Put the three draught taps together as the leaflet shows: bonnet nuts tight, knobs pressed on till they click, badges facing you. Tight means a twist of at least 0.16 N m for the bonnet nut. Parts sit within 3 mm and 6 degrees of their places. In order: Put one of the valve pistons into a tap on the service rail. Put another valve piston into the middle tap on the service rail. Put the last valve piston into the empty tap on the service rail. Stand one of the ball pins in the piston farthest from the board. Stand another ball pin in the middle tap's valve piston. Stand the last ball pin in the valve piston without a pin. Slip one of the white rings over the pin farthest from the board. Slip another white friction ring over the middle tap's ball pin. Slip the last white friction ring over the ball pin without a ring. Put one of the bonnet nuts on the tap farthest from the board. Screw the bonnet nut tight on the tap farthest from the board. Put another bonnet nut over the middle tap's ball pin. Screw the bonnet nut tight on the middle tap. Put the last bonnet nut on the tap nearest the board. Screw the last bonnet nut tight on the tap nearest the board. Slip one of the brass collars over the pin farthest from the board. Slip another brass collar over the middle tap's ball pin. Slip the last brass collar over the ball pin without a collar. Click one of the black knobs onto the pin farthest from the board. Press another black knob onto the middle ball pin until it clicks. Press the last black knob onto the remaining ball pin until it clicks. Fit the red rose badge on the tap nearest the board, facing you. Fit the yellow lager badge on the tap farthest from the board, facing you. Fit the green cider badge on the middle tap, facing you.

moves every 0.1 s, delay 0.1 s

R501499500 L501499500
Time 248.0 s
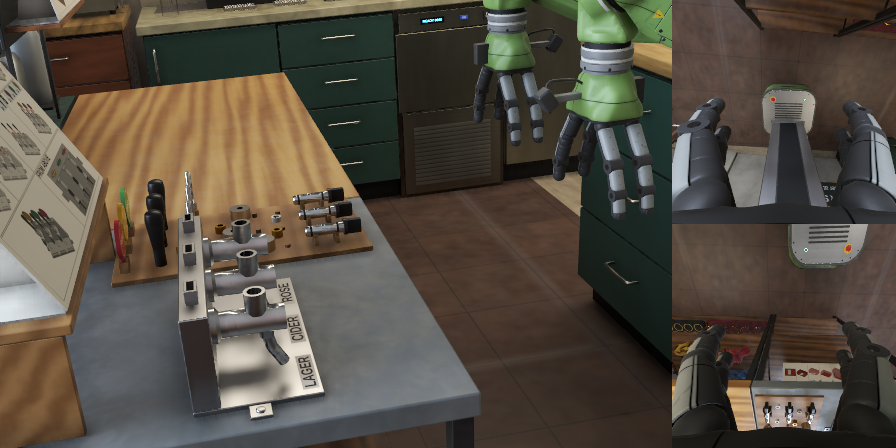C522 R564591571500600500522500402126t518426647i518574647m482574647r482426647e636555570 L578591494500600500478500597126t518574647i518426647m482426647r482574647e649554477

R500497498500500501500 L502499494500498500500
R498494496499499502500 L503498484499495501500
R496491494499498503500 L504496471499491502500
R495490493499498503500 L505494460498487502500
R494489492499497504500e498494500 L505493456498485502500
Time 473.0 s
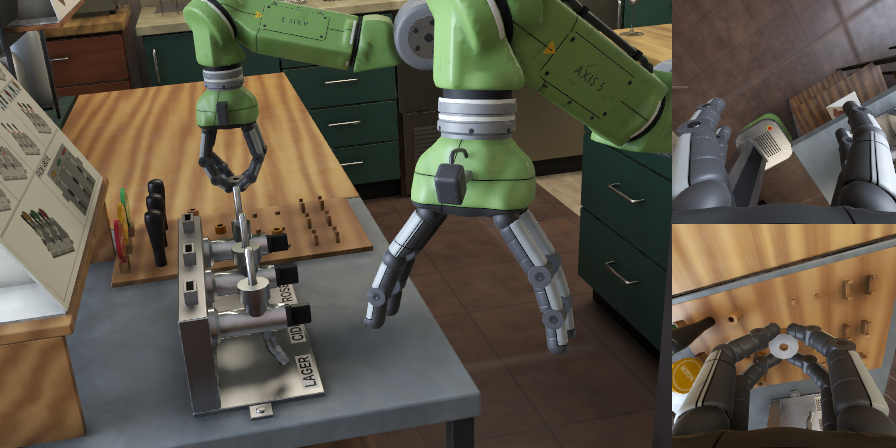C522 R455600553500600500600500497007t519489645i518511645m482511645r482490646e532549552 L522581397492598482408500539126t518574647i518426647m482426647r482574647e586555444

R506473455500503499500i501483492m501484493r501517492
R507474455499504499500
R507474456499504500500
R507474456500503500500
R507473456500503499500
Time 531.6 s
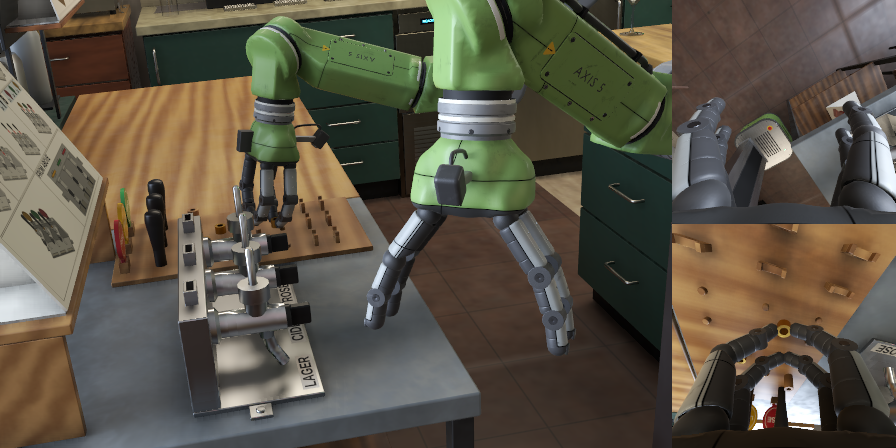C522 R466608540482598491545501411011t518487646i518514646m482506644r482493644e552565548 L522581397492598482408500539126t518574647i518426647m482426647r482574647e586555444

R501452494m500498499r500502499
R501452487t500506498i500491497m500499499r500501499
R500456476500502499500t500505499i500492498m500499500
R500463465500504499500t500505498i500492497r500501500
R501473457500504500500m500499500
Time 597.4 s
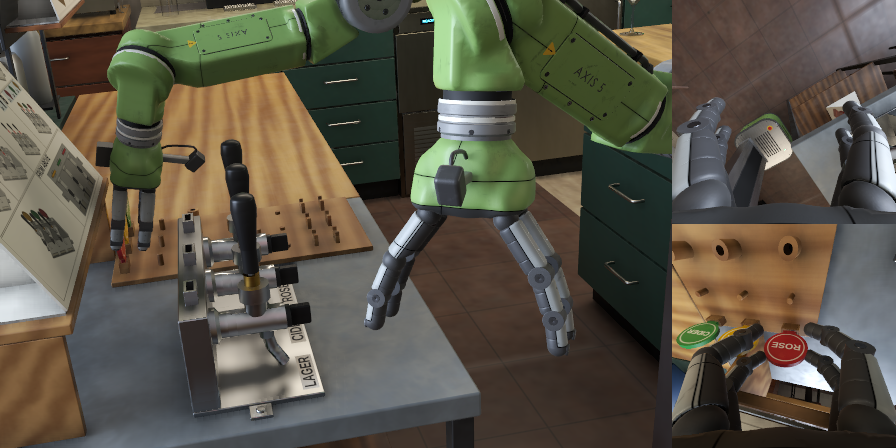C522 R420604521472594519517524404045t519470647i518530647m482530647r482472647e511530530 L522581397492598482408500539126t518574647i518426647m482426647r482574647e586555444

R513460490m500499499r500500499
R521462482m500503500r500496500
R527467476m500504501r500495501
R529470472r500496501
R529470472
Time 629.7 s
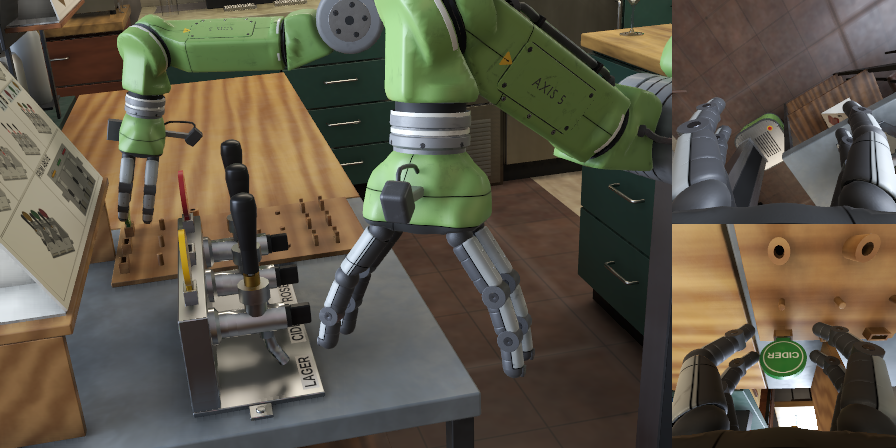C522 R414609556477597496517500401064t519460647i518540646m482539646r482460646e505540550 L512581391492598482408500539126t518574647i518426647m482426647r482574647e576556437

Rt500505500i500495500m500495500r500505500
Rt500505500i500495500
Rt500505500i500495500m500495500r500505500
Rt500501500i500499500m500499500r500501500
Rt500508498i500489498m500488498r500512498
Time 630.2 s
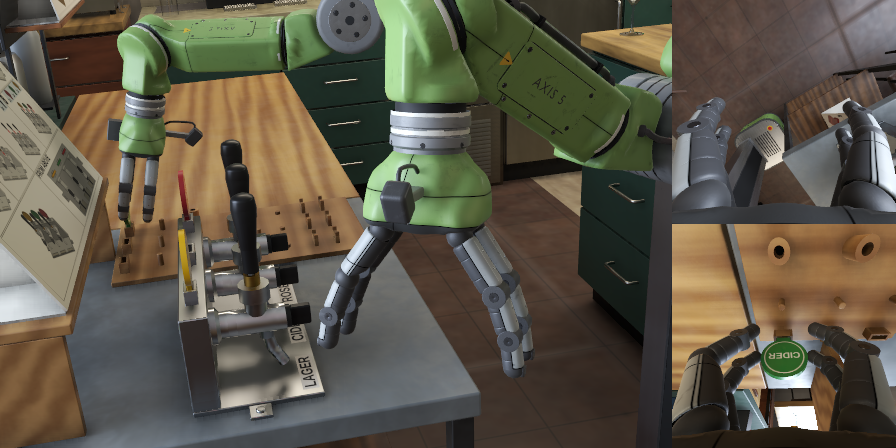C522 R414609556477597496517500401052t519467647i518534646m482536647r482464647e505540550 L512581391492598482408500539126t518574647i518426647m482426647r482574647e576556437

Rt500518495i500474493m500472493r500528493
Rt500527491i500461485m500458484r500542484
Rt500493502i500508502m500497500r500503500
hold
Rt500483505m500496500r500503500
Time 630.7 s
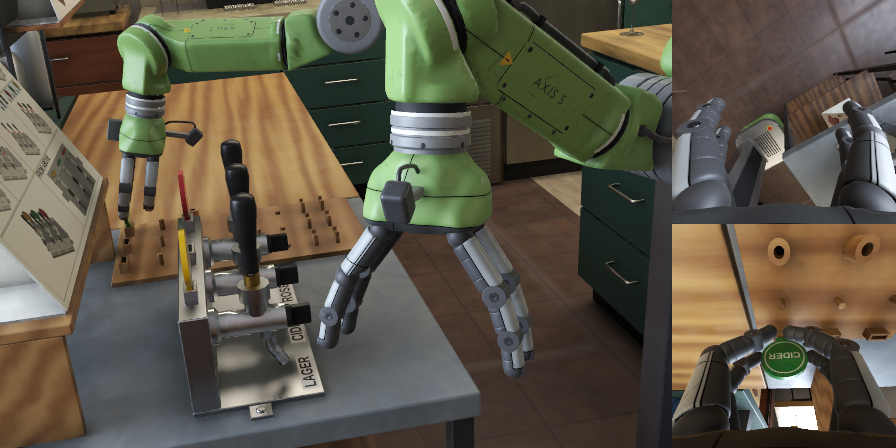C522 R414609556477597496517500401032t519474646i518521645m482535647r482465647e505540550 L512581391492598482408500539126t518574647i518426647m482426647r482574647e576556437

Ri500510502r500505500
Rm500494500r500506500
Rm500493500r500507500
Rm500492499
R502500500r500508499
R502501500m500491499r500509499
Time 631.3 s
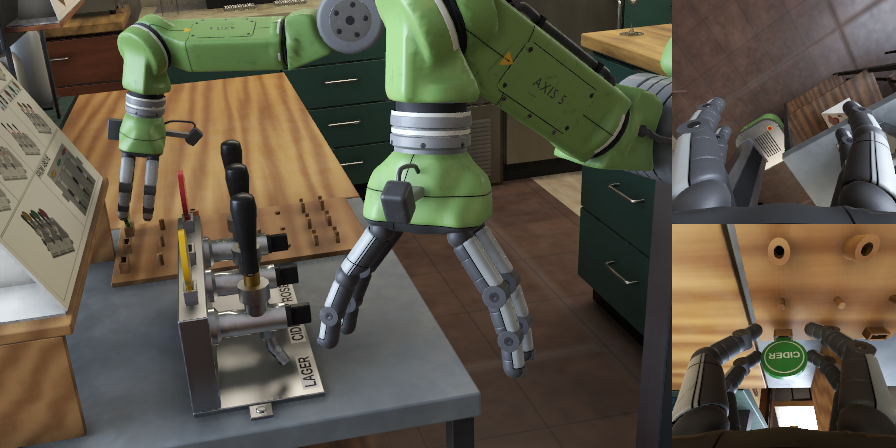C522 R414609556477597496517500401047t519469647i518531647m482535647r482465647e505540550 L512581391492598482408500539126t518574647i518426647m482426647r482574647e576556437

Rm500491499
Rm500490499r500510498
Rr500511498
Rm500489498
R501497500r500511498
R501492500m500488498r500512498
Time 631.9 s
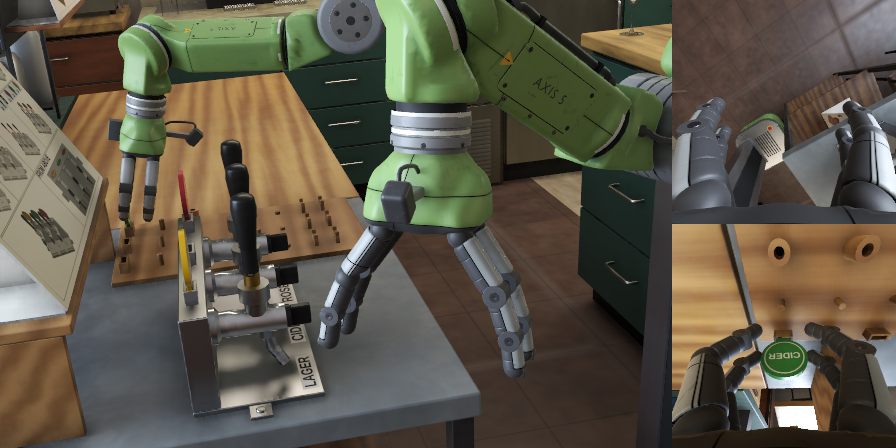C522 R414609556476597496517500401047t519469647i518531647m482535647r482466647e505540550 L512581391492598482408500539126t518574647i518426647m482426647r482574647e576556437

R501487500m500487498
R501485500r500513497
R502489500m500486497
Rr500514497
Rm500485497
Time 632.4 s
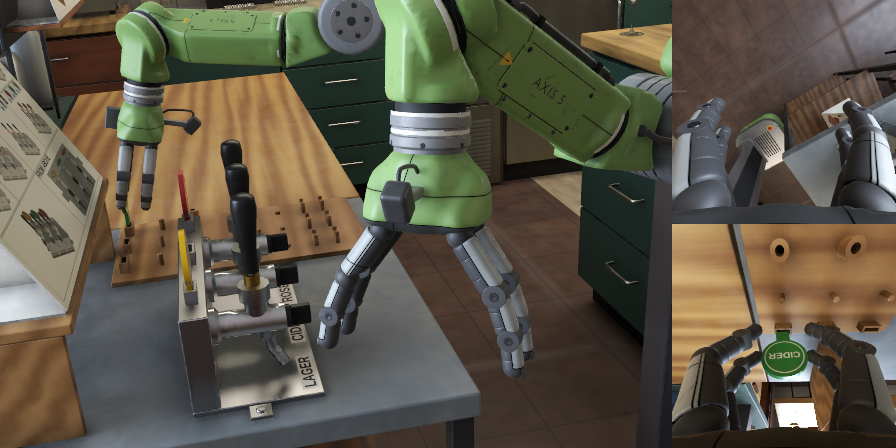C522 R414603556476597496517500401047t519469647i518531647m482535647r482466647e506541550 L512581391492598482408500539126t518574647i518426647m482426647r482574647e576556437

Rr500515497
Rm500484497
R501494499m500483496r500516497
R502484498
R506476491r500517497
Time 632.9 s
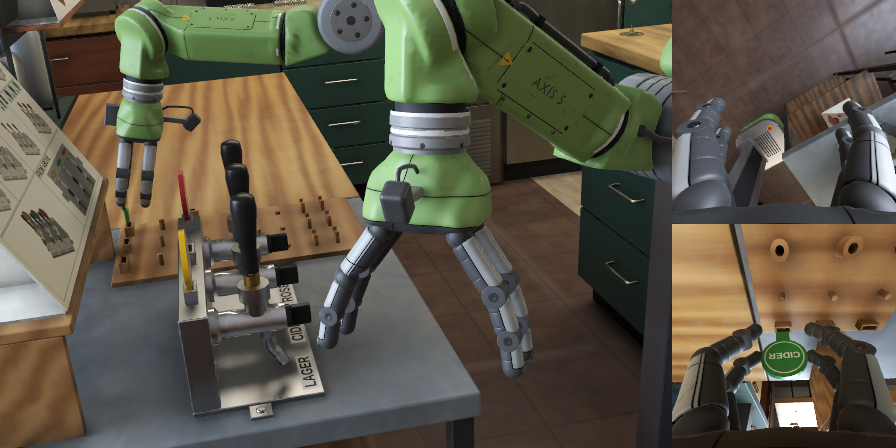C522 R414601556477597496517500401047t519469647i518531647m482534647r482466647e506540550 L512581391492598482408500539126t518574647i518426647m482426647r482574647e576556437

R511471479m500482496
R515471468r500518496
R518475461m500481496
R520478458m500481495r500519496
R520479458
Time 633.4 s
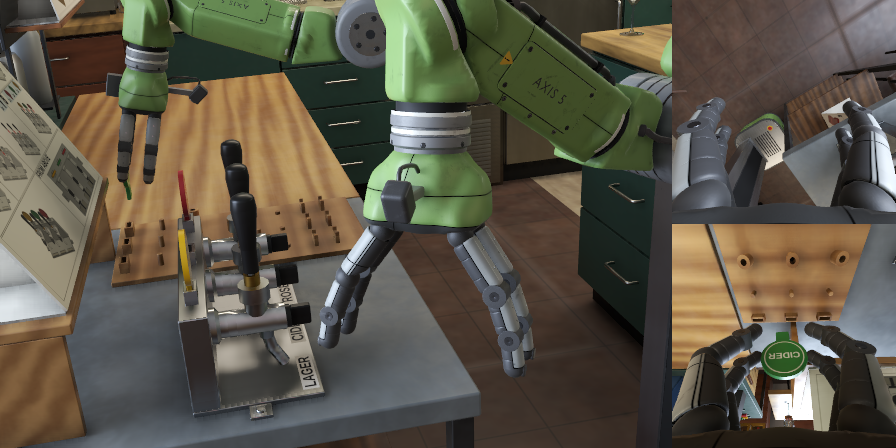C522 R422587539476597496517500401047t519469647i518531647m482534647r482466647e512546542 L513581391492598482408500539126t518574647i518426647m482426647r482574647e576556437

R520480458m500480495r500520496
R520480458m500480495
R520479457m500479495r500521495
R520479457
R520479458r500522495
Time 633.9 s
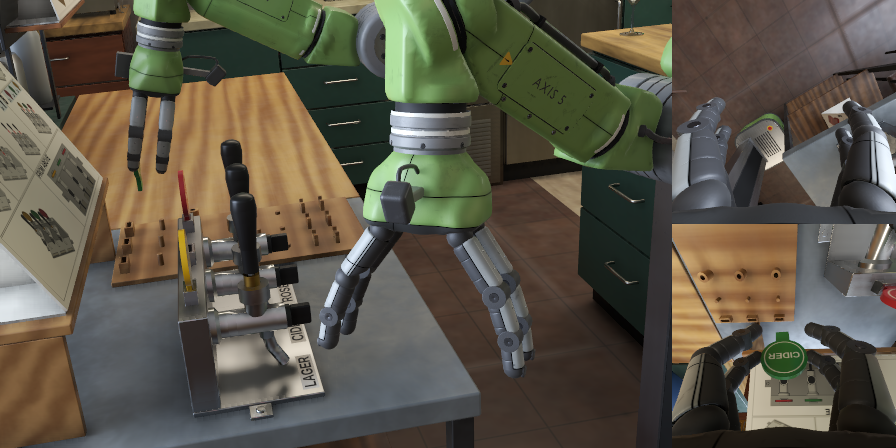C522 R433576516476597496517501401047t519469647i518531647m482534647r482466647e517547532 L512581391492598482408500539126t518574647i518426647m482426647r482574647e576556437

R520479458m500478495
R519479457r500523495
R520480457
R520479458m500477494r500524494
R520479459
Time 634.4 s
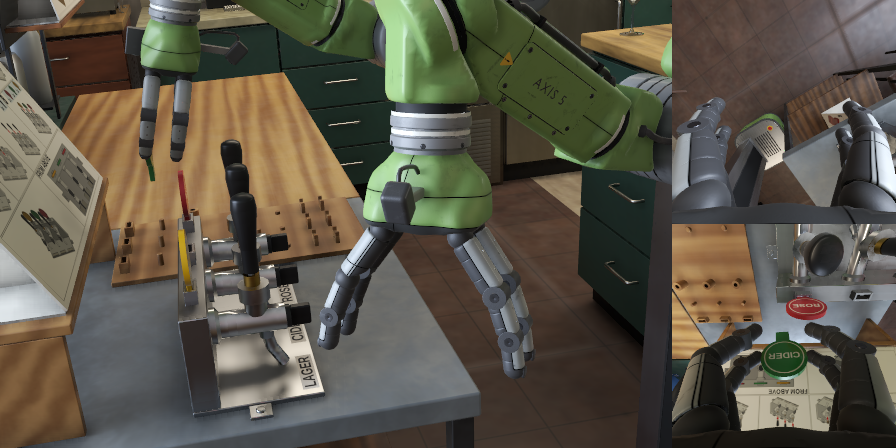C522 R444565493476597496517500401047t519469647i518531647m482534647r482466647e521543521 L512581391492598482408500539126t518574647i518426647m482426647r482574647e576556437

R520481459m500476494r500524494
R520483458r500525494
R519492459
R518507463m500475494
R514521473m500475493r500526493
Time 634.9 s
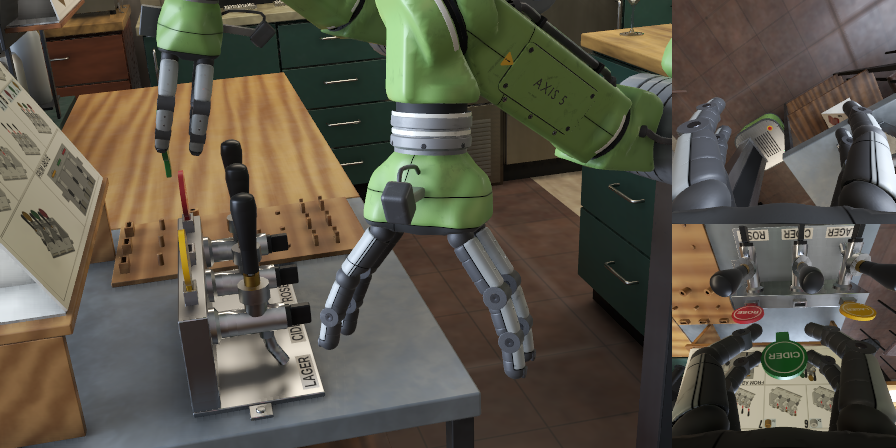C522 R454559472476597497517501401047t519469647i518531647m482534647r482466647e523538511 L513581390492598482408500539126t518574647i518426647m482426647r482574647e576556437

R508529485m500474493
R504528495r500527493
R502520500
R502510501m500473493
Rr500528492
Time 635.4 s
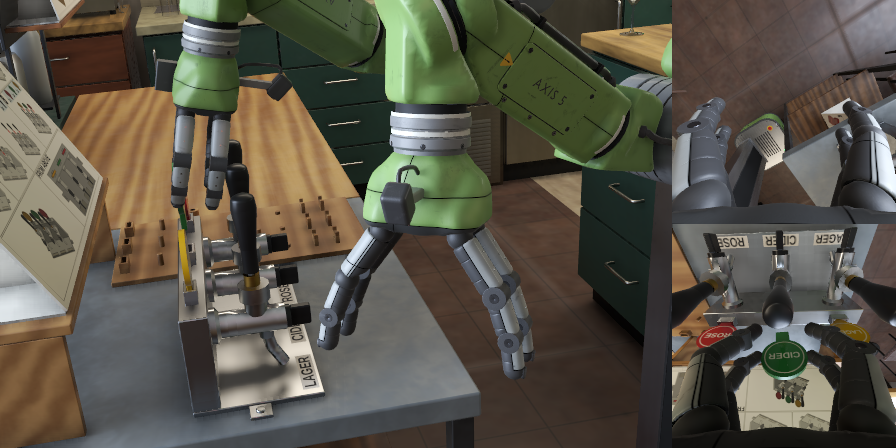C522 R457572465477597496517500401047t519469647i518531647m482534647r482466647e527546509 L512581391492598482408500539126t518574647i518426647m482426647r482574647e576556437

hold
Rm500472492r500529492
hold
Rm500471492
Rr500530491
R500499503
Rm500470492e503491505
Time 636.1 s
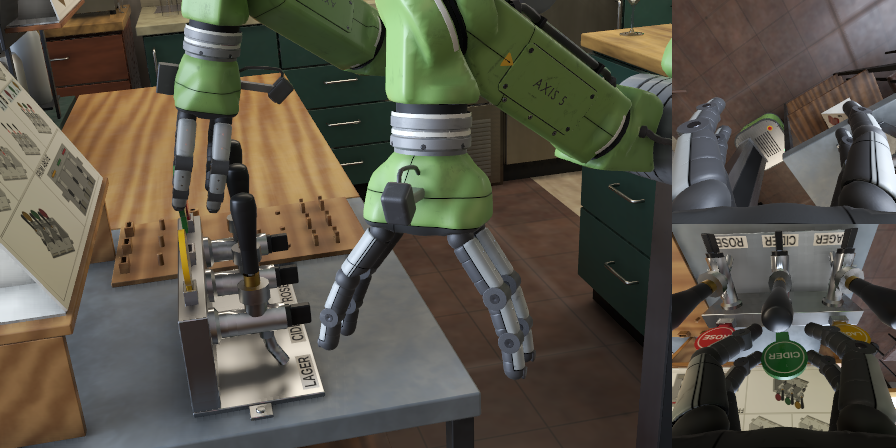C522 R457572465477597496517500401047t519469647i518531647m482534647r482466647e527546509 L512581390492598482408500539126t518574647i518426647m482426647r482574647e576556437

Rm500470491
R501499502m500469491r500531491
Rr500531490
R501501502499500500500
R501506502497500499500m500468491r500532490
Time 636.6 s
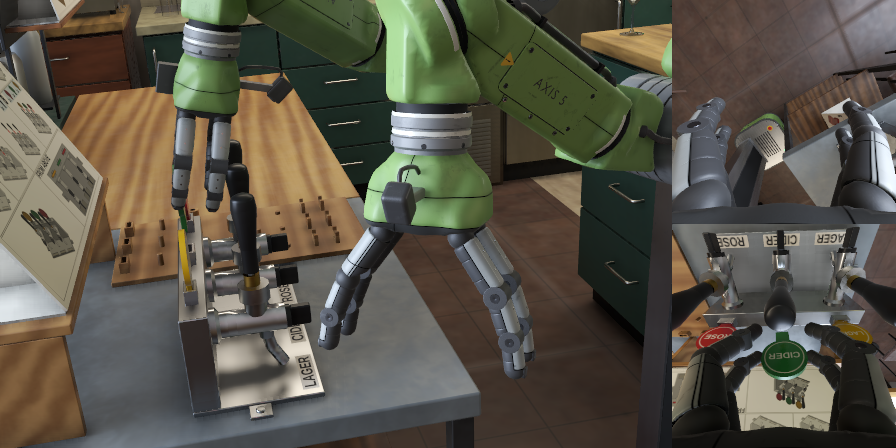C522 R457572466477597496517500401047t519469647i518531647m482534647r482466647e527545510 L513581390492598482408500539126t518574647i518426647m482426647r482574647e576556437

R501510503495500498500m500468490e503503508 Le499501500
R501510503495500499500
R501509503497500500500m500467490r500533490
R502510502r500533489
R501507501499500500500
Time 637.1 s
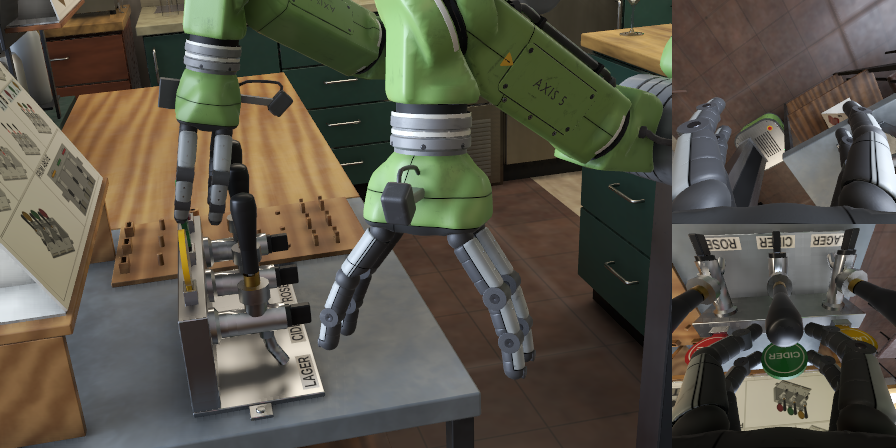C522 R457578467479597490517494402047t519469647i518531647m482534647r482467647e529548513 L512581391492598482408500539126t518574647i518426647m482426647r482574647e575556437

Rm500466489
R501501501r500534489
hold
Rm500465489
Rr500535488
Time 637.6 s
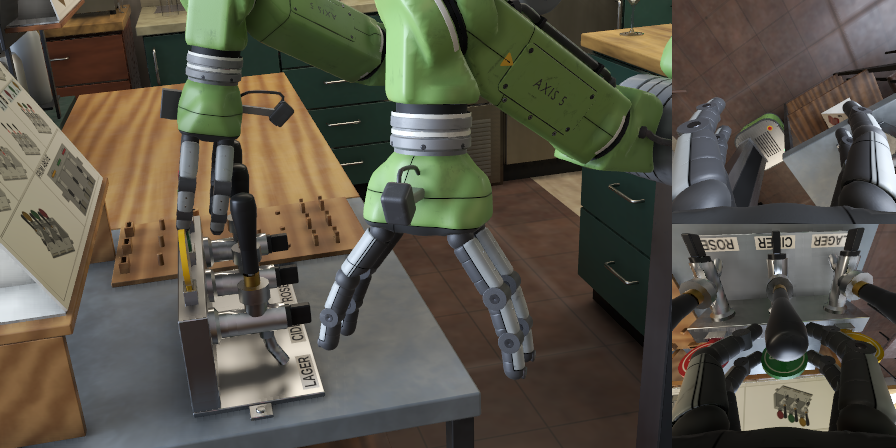C522 R457580466479597489517493402047t519469647i518531647m482534647r482467647e529549513 L512581390492598482408500539126t518574647i518426647m482426647r482574647e575556437

R501501501m500465488
R501505501m500464488
R501507501t500495500i500506500m500469490r500530490
Rt500489500i500511500m500475493r500524493
Rt500487500i500514500m500480495r500519495
Ri500510500m500482495r500517495
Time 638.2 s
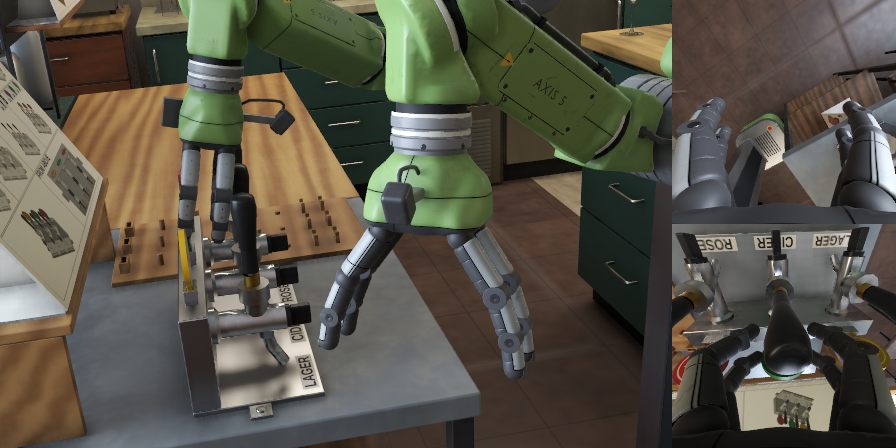C522 R457582466479597489517493402062t519461647i518538647m482534647r482466647e530550513 L512581390492598482408500539126t518574647i518426647m482426647r482574647e575556437

Rm500485496r500515496
Rm500487496r500513497
Rm500489497r500511497
Rm500491498r500509498
Rm500493499r500507499
